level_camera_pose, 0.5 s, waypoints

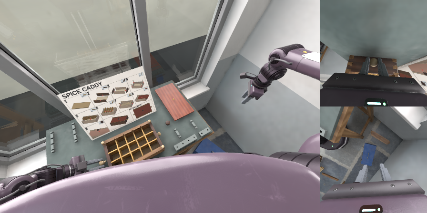R 488 562 399, 0 100 -1, 39 0 92, 36. L -301 661 68, 62 71 33, -47 0 88, 23. Base. Camera 711, 0 85 53, 100 0 0
R622640350500600499539500592036 L425665267562571533453500588023 B500500500

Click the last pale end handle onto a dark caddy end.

R622640350500600499539501592036 L428665268562571533453501588000
